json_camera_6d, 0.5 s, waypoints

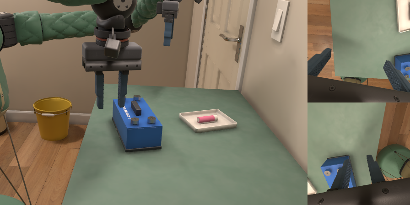R -90 -2 689, -7 93 37, -94 6 -34, 34. L 48 -210 1080, -7 92 38, -11 37 -92, 110. Camera 416, 7 -92 -38
{"right": {"position": [-0.090, -0.002, 0.689], "rotation": [0.340, 0.373, -0.864, -0.938, 0.064, -0.342], "gripper": 0.034}, "left": {"position": [0.048, -0.210, 1.080], "rotation": [0.991, 0.106, -0.078, -0.112, 0.369, -0.923], "gripper": 0.110}}

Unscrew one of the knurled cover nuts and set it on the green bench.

{"right": {"position": [-0.062, 0.004, 0.741], "rotation": [-0.220, 0.352, -0.910, -0.973, -0.148, 0.177], "gripper": 0.034}, "left": {"position": [0.048, -0.210, 1.079], "rotation": [0.991, 0.105, -0.079, -0.113, 0.368, -0.923], "gripper": 0.110}}
